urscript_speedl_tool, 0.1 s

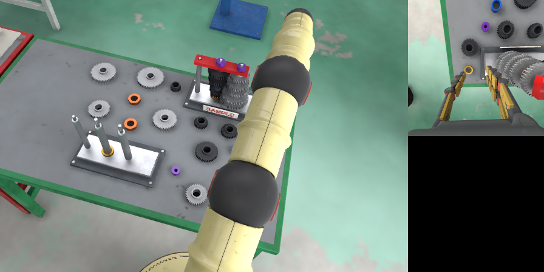R 317 857 755, -1 100 -4, -97 0 23, 56. Base. Camera 1007, 6 85 53, 100 -7 0

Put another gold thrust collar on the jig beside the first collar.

speedl(in_tool([-0.061, -0.083, 0.179, 0.00, -0.06, 0.00]), a=5)
rq_move(148)
set_base([0.000, 0.000, 0.00])
